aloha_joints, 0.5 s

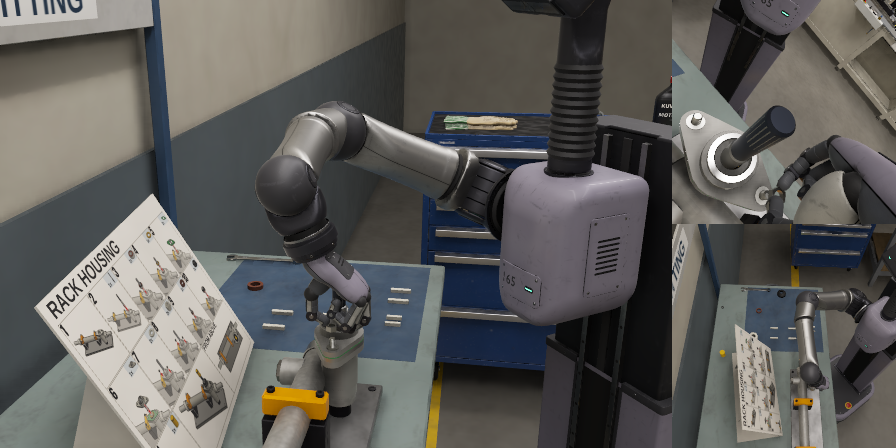R joints 117 17 72 80 -41 -88 -87, 442 27 163, 17 -20 -96, -80 55 -26, 3, tips 15 27 90, 15 48 91, 5 37 54, -8 36 48. Torso joints 734. Base. Camera 782 759 572, -41 -86 -31, -90 43 -1
[2.044, 0.296, 1.261, 1.399, -0.712, -1.543, -1.512, 0.04, 0.015, 0.027, 0.090, 0.015, 0.048, 0.091, 0.005, 0.037, 0.054, -0.008, 0.036, 0.048, 0.734, 0.000, 0.000, 0.000]

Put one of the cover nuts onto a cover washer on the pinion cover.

[2.034, 0.250, 1.263, 1.389, -0.761, -1.606, -1.681, 0.00, 0.015, 0.031, 0.089, 0.016, 0.046, 0.089, 0.005, 0.037, 0.054, -0.008, 0.035, 0.049, 0.734, 0.000, 0.000, 0.000]
